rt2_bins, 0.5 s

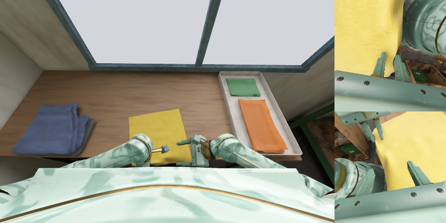R 227 -54 845, 4 74 -67, 100 -4 0, 75. L 202 91 805, -4 1 -100, -100 0 4, 20. Base. Head 0 60. Camera 115 0 1409, 50 0 -87, 0 -100 0

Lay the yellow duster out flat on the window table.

0 128 128 128 128 128 128 81 127 131 134 128 117 128 162 128 128 128 128 128
